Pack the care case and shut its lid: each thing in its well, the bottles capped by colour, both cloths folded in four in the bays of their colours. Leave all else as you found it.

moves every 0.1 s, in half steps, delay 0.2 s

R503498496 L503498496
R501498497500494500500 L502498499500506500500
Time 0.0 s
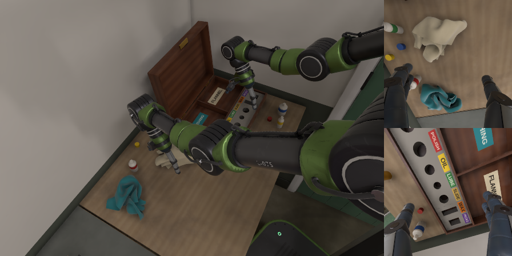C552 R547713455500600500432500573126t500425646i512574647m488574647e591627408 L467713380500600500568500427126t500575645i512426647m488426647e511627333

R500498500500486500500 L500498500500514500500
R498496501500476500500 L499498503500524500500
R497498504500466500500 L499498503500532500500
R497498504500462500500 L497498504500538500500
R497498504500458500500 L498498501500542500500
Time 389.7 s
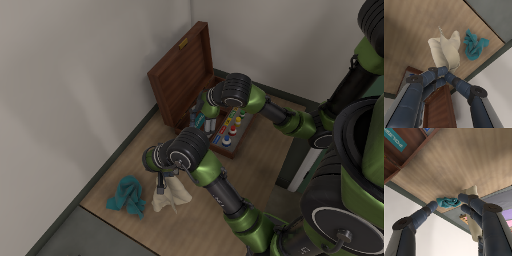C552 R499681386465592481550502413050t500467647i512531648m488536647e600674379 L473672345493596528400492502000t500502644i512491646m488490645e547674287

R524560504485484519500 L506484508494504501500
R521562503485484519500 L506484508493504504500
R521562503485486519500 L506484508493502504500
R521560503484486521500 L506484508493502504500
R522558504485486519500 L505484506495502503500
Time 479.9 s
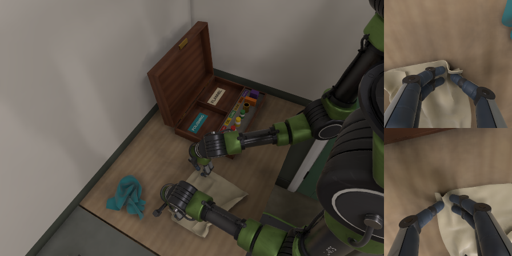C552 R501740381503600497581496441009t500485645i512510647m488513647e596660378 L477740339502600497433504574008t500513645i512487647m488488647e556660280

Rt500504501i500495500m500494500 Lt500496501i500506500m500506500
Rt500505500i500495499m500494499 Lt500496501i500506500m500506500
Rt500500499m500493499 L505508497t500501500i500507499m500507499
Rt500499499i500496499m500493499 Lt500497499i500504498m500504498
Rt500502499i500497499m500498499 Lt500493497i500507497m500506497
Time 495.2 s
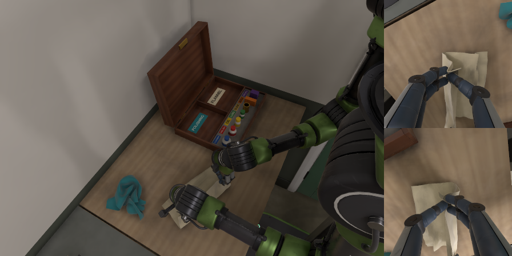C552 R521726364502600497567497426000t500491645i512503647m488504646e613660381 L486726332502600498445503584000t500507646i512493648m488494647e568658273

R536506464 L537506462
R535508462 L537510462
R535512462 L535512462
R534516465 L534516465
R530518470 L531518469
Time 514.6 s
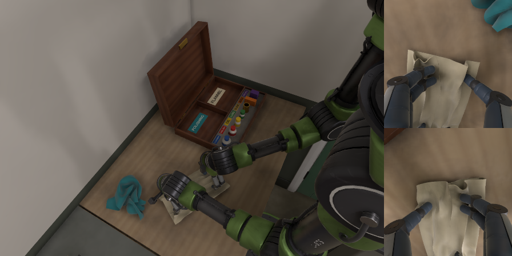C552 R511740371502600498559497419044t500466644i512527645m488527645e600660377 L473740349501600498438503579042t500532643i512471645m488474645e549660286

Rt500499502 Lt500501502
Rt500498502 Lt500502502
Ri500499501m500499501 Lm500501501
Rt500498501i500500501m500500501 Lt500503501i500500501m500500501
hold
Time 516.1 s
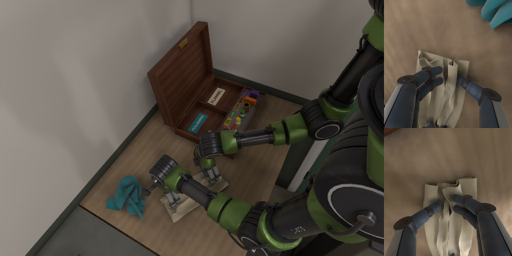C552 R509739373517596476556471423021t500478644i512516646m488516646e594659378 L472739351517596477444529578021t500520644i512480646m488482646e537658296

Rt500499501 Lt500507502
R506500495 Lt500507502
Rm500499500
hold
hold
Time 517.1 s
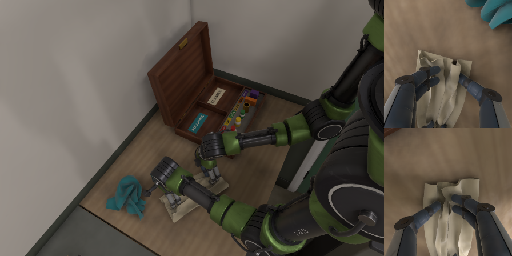C552 R510739372514597480557475422019t500478645i512514646m488514646e595659378 L472739350514597481443524579029t500524646i512477646m488477646e539659294

R487500518488500490500 L487502515486500489500
R483500520489500492500 L485502519488500490500
R486500521 L486502521493500495500
R486500521 L487504520
R487500520 L487504520
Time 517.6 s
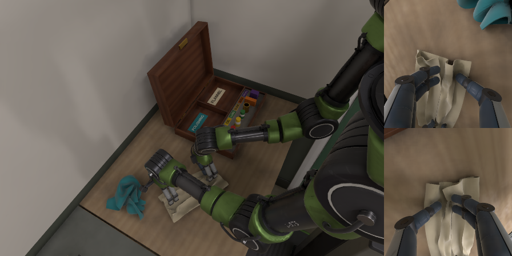C552 R508739374520594474556467424018t500480644i512514646m488514646e590659378 L470738352519595474445533577028t500523645i512477646m488477646e532657300

R487500518 L487504518t500507501
R487500518 L487504518t500508501
R487500515t500498501 L490504516t500508502
R491500513 L491502513
R496500509 Lt500508502
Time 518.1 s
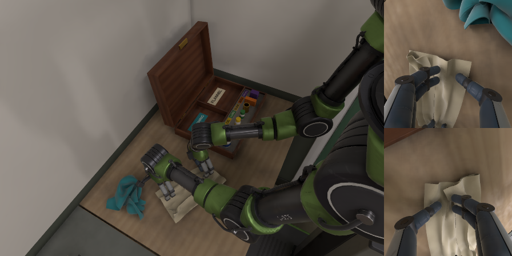C552 R504739379521594473555466424018t500479644i512514646m488514646e586658379 L467738357520594472445534576029t500523645i512477646m488477646e527655304

L499504503
hold
R500500500
hold
Lt500509502i500499500m500499500
R502496499i500501500m500501500 L502498499t500512501i500496500m500497500
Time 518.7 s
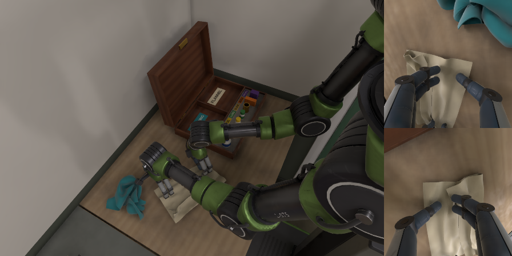C552 R503739381521594473555466424018t500479645i512514646m488514646e585658380 L466738359520594473445534576029t500524645i512477646m488477646e526654306

R502488499t500496501i500506500m500506500 L502490499m500497500
R502478499t500494500i500510500m500511500 L501478497t500512501
R502468499t500495500i500510500m500511500 L503468496i500499500
R504466498504500503500i500507500m500507500 L506464490504500503500t500499500
R508468498507500505500 L513468480508500507500t500493499
R513474498513500509500 L519478470514500511500t500492499
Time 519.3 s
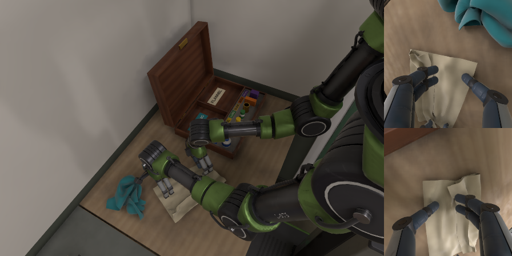C552 R503736381521594473555466424032t500474645i512522646m488523646e586658380 L465735359520594473445534576045t500536646i512474646m488474647e527654305

R516478496517500512500 L521484462518500513500
R519484497521500514500 L524488459521500514500t500497500
R518486496521500516500 L523488457521500514500
R517488498521500516500 L523490462521500514500
R516488496519500515500 L522492464518500513500
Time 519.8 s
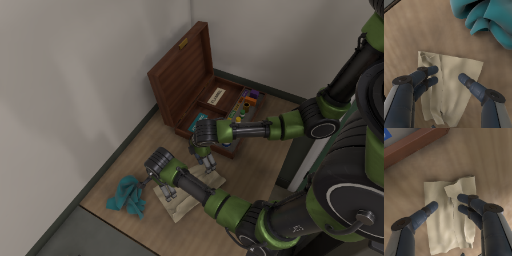C552 R505730380514597482557477421036t500473645i512526646m488526646e593659379 L469730353513598482443522579037t500528645i512474646m488474647e538658295

R514490497515500513500 L519494470514500511500
R511494499512500510500 L513494478511500508500
R506496499 L509496487507500505500
R504498500504500503500
hold
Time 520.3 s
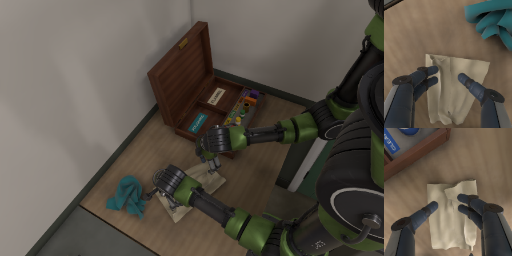C552 R508728380504600495559493419036t500473645i512526646m488526646e601660378 L472729346504600495441507581036t500527646i512474646m488474647e550660284

L502498499
hold
hold
R504502498500498500500 L504502498498498501500
R505506497497498499500 L503506496497498499500
R506514495496496497500 L504512494496496497500
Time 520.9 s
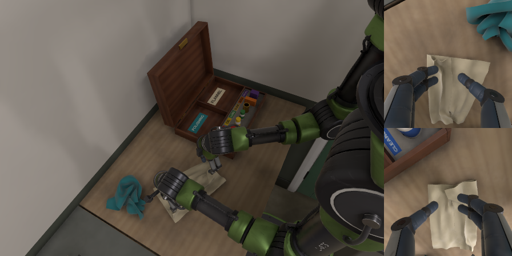C552 R508728380503600497559496419036t500473645i512526646m488526646e602660378 L473729345503600497441504581036t500527646i512474646m488474647e552660283

R508518494494494496500 L503516492494496496500
R509520491493492495500 L503522492493496495500
R510522493493492495500 L505522493493496495500
R508522494494494496500 L504522494494496496500
R507524496496496497500 L504522496495498498500
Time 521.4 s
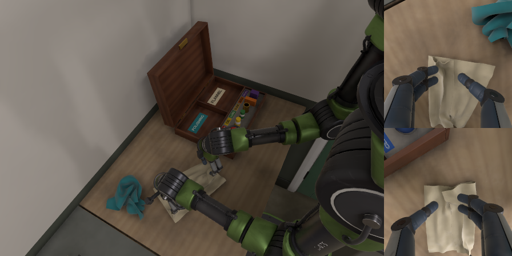C552 R509730379504600495561493421036t500473645i512526646m488526646e602660378 L473731344504600494440507579036t500527646i512474646m488474647e551660284

R504522496497496499500 L503522496
R504522498 L504520498
R502518499 L502516499
R500514500500500500500 L500512500
hold
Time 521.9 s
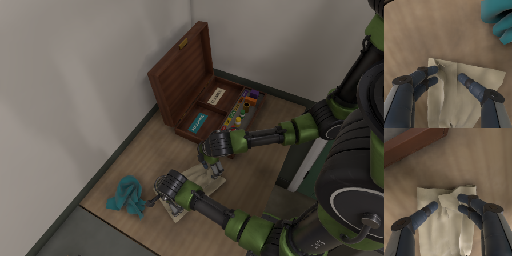C552 R511736378508599491564488424036t500473645i512526646m488526646e601660378 L474736343507599490439512578036t500527646i512474646m488474647e549660285

R502504499
L502500499
hold
hold
R502500499t500504500i500495500m500495500 L502500499t500495500i500505500m500505500
R502502499 L502502499
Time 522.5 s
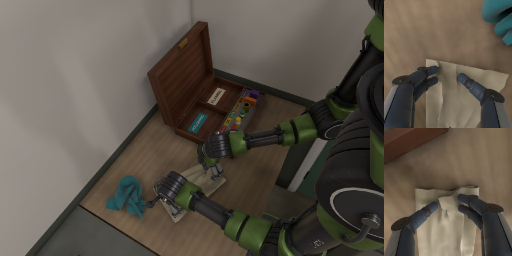C552 R510738378508599491564488424036t500473645i512526646m488526646e601660378 L473738343507599490439512578036t500527646i512474646m488474647e549660286

Rt500504500 Lt500495500i500505500m500505500
R503502501t500504500i500495500m500495500 L503502501t500495500i500505500m500505500
Rt500504500i500495500m500495500 Lt500495500i500505500m500505500
Rt500504500m500495500 Lt500495500i500504500m500505500
R502500499t500504500i500495500m500495500 Lt500495500i500505500m500505500
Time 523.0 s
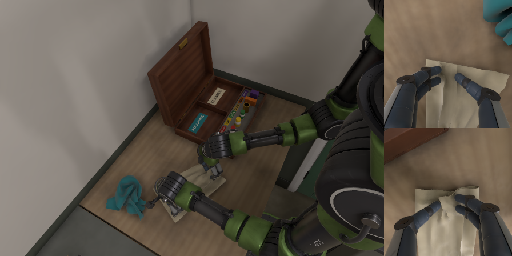C552 R510738378508599491564488424026t500477645i512521646m488521646e601660378 L473739343507599490439512578025t500521646i512479646m488480647e548660286

Rt500504500i500495500m500495500 L502500499t500495500i500505500m500505500
Rt500504500i500495500m500495500 Lt500495500m500505500
Rt500504500i500495500m500495500 Lt500495500i500505500m500505500
R502500499t500504500i500495500m500495500 Lt500495500i500505500m500505500
Rt500504500i500495500m500495500 Lt500495500i500505500m500505500
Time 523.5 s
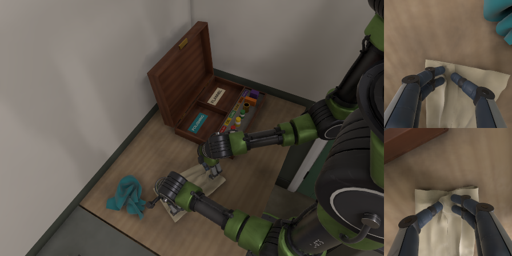C552 R510739378508599491564488424011t500484645i512513647m488513647e601660378 L474739343507599490439512578009t500513646i512487646m488488647e548660286

Rt500504500i500495500m500495500 Lt500494500i500505500m500505500
Rt500504500i500495500m500495500 Lt500494500i500505500m500505500
Rt500504500i500494500m500495500 Lt500494500i500505500m500506500
Rt500505500i500494500m500494500 Lt500494499i500506499m500507499
Rt500505500i500494499m500494499 Lt500497498i500507499
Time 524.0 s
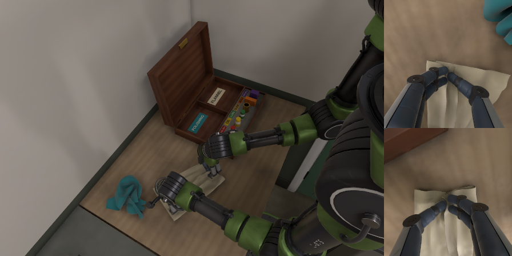C552 R510739378508599491564488424000t500489645i512507647m488506647e601660378 L474739343507599490439512578000t500507647i512492647m488493648e548660286

Rt500503499i500496499m500496499 Lt500493497i500504498
Rt500508497i500493497m500493497 Lt500490495i500506497m500508496
Rt500511495i500490496m500490496 Lt500487494i500508496m500509495
Lm500509496
hold
Ri500492496m500491496
hold
R502496499 L502496499
R503490496 L504490498
R503484496 L505484497i500507497
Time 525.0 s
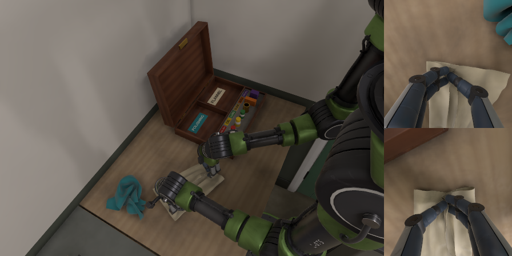C552 R510739378508599491564488424000t500491646i512503648m488504648e601660378 L474739343507599490439512578000t500506647i512494647m488495648e548660286

R504480494 L507480496t500491496
R504478494 L507478496
R504476494 L507476496
R504472494 L505474497
R504472496 L506472495
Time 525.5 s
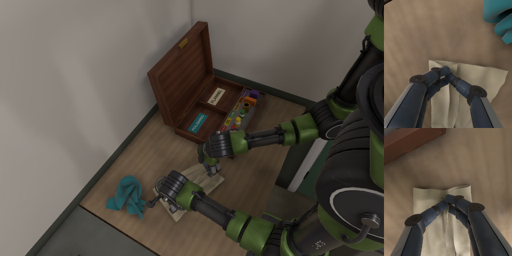C552 R511736377508599491564488424000t500491646i512503648m488504648e602660378 L474736342507599490439512578000t500503645i512496647m488496647e550660285

R504474496 L504474496
R504478496 L506478495t500502500i500499500m500500499
R504484496 L504484498i500499500
L504490498t500502500i500501500
Lt500498499i500503499m500503499
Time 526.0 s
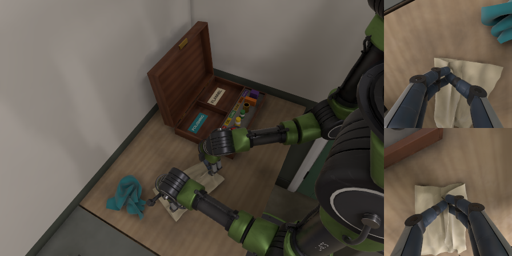C552 R511730376508599491564488424000t500491646i512503648m488504648e603660378 L475731341507599490439512578000t500503646i512495647m488496647e552660283

L502498499t500496498i500504498
Li500503499m500503499
hold
hold
Lt500497499
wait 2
Lt500498499i500502499m500502499
R502496499 L501498502t500500499i500500499m500500499
R505494497 L499498507t500510500i500490500m500490500
R508490494501500502500 L496496513500502500500t500520500i500481500m500481500
R513488489504500503500 L495496521t500522500i500478500m500478500
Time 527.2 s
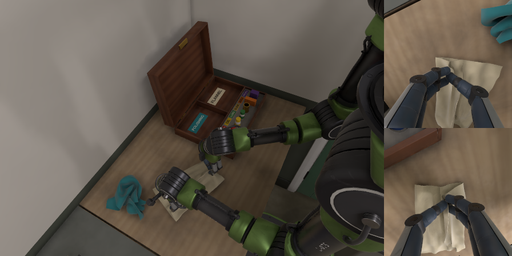C552 R511729376508599491564488424000t500491646i512503648m488504648e603660378 L475730341507599490439512578000t500505645i512496646m488496647e552660283

R514486488 L494494523500504500500i500484500m500484500
R514486488504500503500 L494494523500504500500t500508500
R513484487504500503500 L492494524500504500500
R515486486504500504500 L492496524500504500500
R513484487 L492496524500504500500
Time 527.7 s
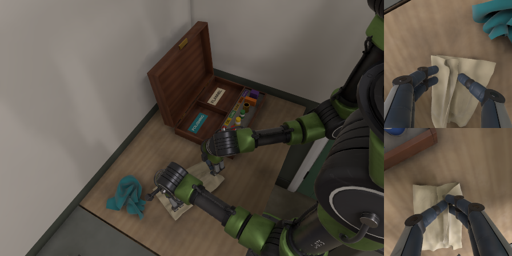C552 R513727374506600493564491424000t500491646i512503647m488504648e606660379 L474729345507599490440512579037t500528645i512473646m488473647e549660285

R514484488504500503500 L493494526502504499500
R513484489504500503500 L494494523502504499500
R513486489504500503500 L493494521500504500500
R511490490 L495496516
R509492491501500502500 L497496513500502500500
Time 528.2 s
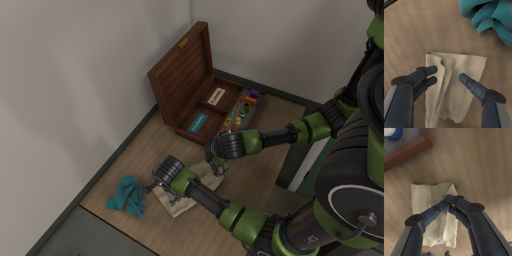C552 R516724372504600496564494424000t500491646i512503647m488504648e609660379 L472728351507599490443512581040t500529645i512472646m488472647e545660289

L499498507
R505496497
hold
hold
hold
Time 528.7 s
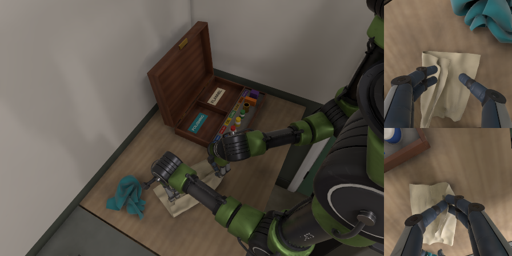C552 R517722370503600497565496424000t500491646i512503647m488504648e611660380 L471728354507599490444512582040t500529645i512472646m488472647e543660290

R501498497 L505502502498502501500t500499500i500501500m500502500
R501496497 L510506502497504499500t500498500
R501494497 L517510503495506498500t500495499i500504499m500504499
R502492499 L521512503494506496500t500499500i500501500m500501500
R502492499 L522514504494506496500t500496500i500503500m500503500
R502492499 L522514504494506496500t500500501i500500501m500500501
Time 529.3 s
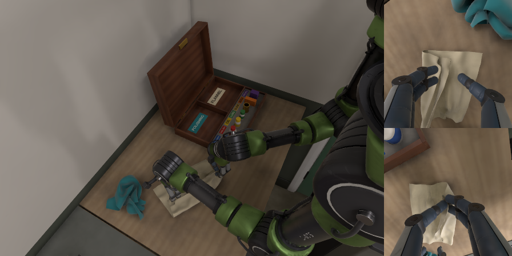C552 R517722370503600497564496424000t500491646i512503647m488504648e611660380 L472729354507599488446514583034t500526645i512474646m488475646e543660291

R502492499 L521516503496506496500t500496499i500503499m500503499
R504492498 L519518502496504496500t500501500i500500501m500499500
R503492496 L516520501496504497500
R503492496 L511520499i500499501
L509520496
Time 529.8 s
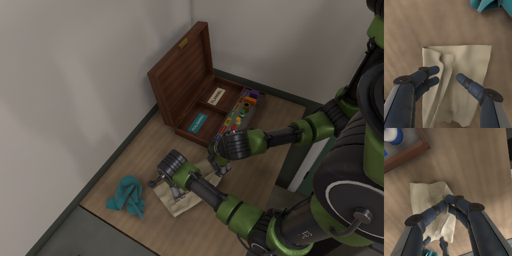C552 R518720370503600497564496424000t500491646i512503647m488504648e611660380 L477733355510598483450520584031t500524645i512476647m488476646e543659292

R502494499 L506520495499500498500
R502494499 L504516496
L504512498500500500500
hold
L502502499
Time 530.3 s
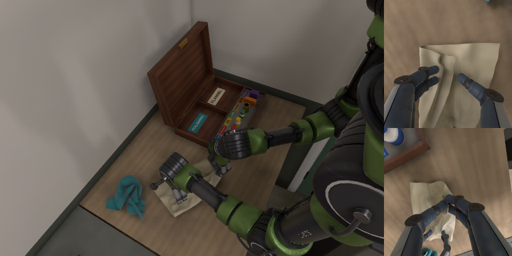C552 R518719369503600497565496424000t500491646i512503647m488504648e611660380 L478737354510598482451521584033t500526645i512475647m488475646e542659292

hold
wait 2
L504502494505498502500
L506504490510496506500
L505508488513494507500
R502498499 L505506493511494508500
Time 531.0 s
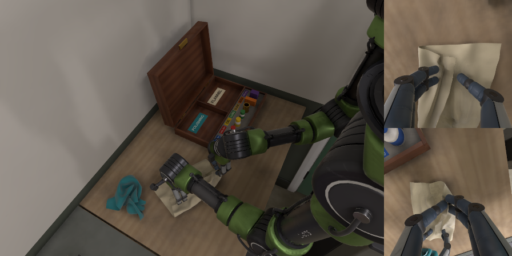C552 R518719369503600497565496424000t500491646i512503647m488504648e611660380 L478738354510598483450520585033t500526645i512475647m488475646e543659292

L504506496507496505500
L502502499504498504500
hold
hold
L502500499
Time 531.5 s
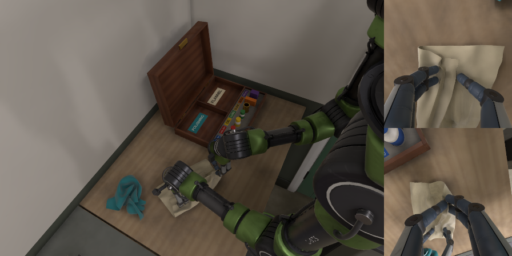C552 R518719369503600497565496424000t500491646i512503647m488504648e611660380 L479739353506599490447512584033t500526645i512475647m488475646e547660288

hold
hold
L501500502t500496500i500506499m500505500
L498500505499500498500
L497498508496500497500t500496500i500506499
L496498509t500496500i500505500m500505500
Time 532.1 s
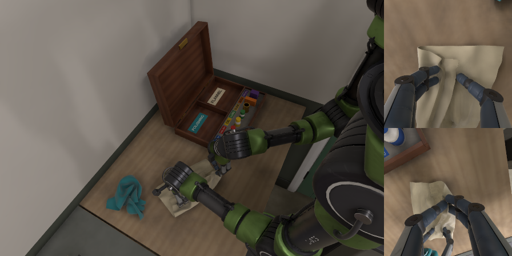C552 R518719369503600497565496424000t500491646i512503647m488504648e611660380 L478740353506599490447511584029t500524645i512478647m488477646e547660288

L496498509494500496500t500496500i500504500m500505500
L496498509494500496500t500496500i500504500m500505500
L496498509494500496500t500496500i500505500m500505500
L497500508493500495500t500496500m500505500
L496500509493500495500t500496500i500505500m500505500
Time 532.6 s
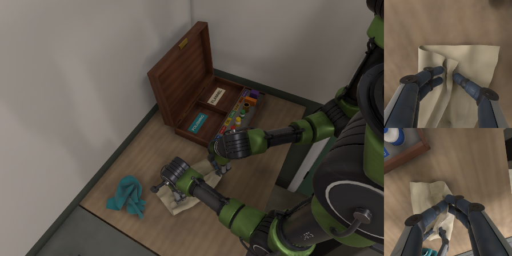C552 R518719369503600497565496424000t500491646i512503647m488504648e611660380 L477739355508599486447516583016t500518645i512484646m488484646e544660291

L496498506491500496500t500496500i500505500m500505500
L496498506491500496500t500496500i500505500m500505500
L497500504494500496500t500496500i500505500m500505500
Lt500495500i500505500m500506500
Lt500495500i500506500m500507499
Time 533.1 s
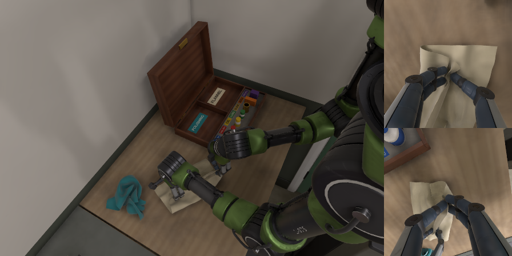C552 R518719369503600497565496424000t500491646i512503647m488504648e611660380 L476740356512597480448523582005t500512645i512491647m488490647e540659295

Lt500495500i500506499m500506499
Lt500495500i500507499m500506499
Lt500498499i500503499m500503499
Lt500494497i500507497m500506497
Lt500490496i500510496m500509496
Lt500489496i500510496
hold
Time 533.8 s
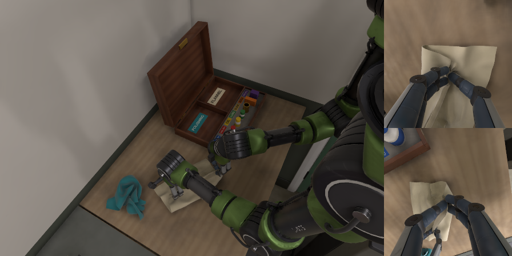C552 R518719369503600497565496424000t500491646i512503647m488504648e611660380 L476740356513597480448524582000t500509646i512494648m488495647e538658296

hold
L504496498
L504492498
R502500499 L503486496
R502502499 L502480495
L503476492
R504502498 L504474489
R504502498 L504476485503500501500
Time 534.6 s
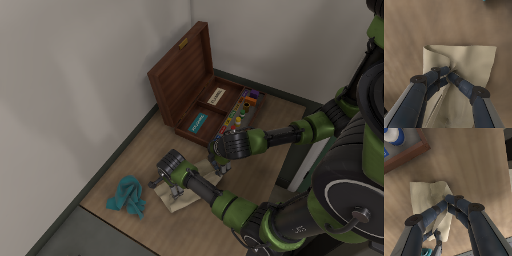C552 R518719369503600497565496424000t500491646i512503647m488504648e611660380 L476738356513597480448524582000t500508646i512495648m488495647e539659295

R505502497501502502500 L506478481504500503500
R507502496 L507478479504498504500
R507504496 L507478479504498504500
R507504496500502500500 L507480479504498504500
R505504497 L507480479505498502500
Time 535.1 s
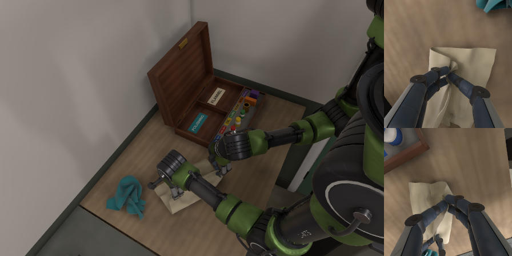C552 R518720369502600497564496423000t500491646i512503647m488504648e611660380 L477733353511598482447521582000t500508646i512495648m488495647e543659291

R505504497 L509480478505498502500
R505504497 L509478478504498503500
R505504497500502500500 L511478477504500504500
R504504496 L510478479504500504500
L511478477506498504500
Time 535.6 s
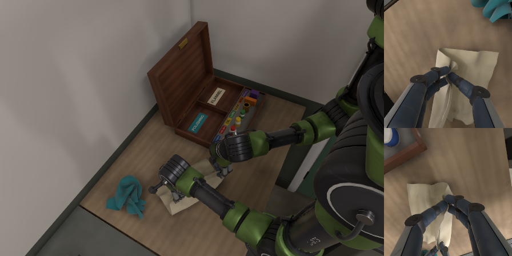C552 R519720369502600497563496423000t500491646i512503647m488504648e612660380 L478729349510598485446517582000t500508646i512495648m488495647e548660286

R503502496500502500500 L509476478506498504500
R503502496 L510480479
R503504496 L510482484504498503500
L509488487
R501502497 L507490492
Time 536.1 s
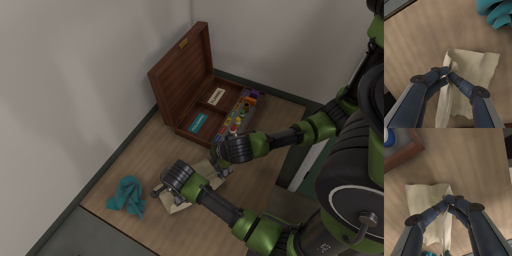C552 R519721368502600497562496422000t500491646i512503647m488504648e612660380 L480724344507599490444512582000t500508646i512495648m488495647e554660282

L504494496501500502500
hold
hold
R502498499
hold
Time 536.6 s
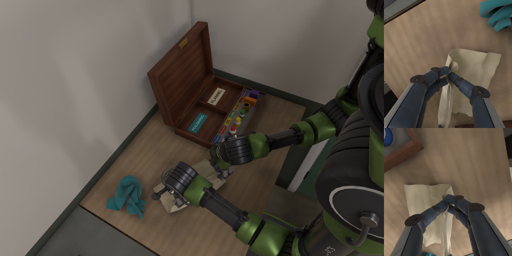C552 R519722368502600497562496422000t500491646i512503647m488504648e611660380 L481722342506599491444510582000t500508646i512495648m488495647e556660280

hold
R506500495 L504500496
R509502491 L509502491
R515504486 L514504484503498501500
R518504482 L518504478
R522506478 L524504472503498501500
R525506474 L529506468501498502500
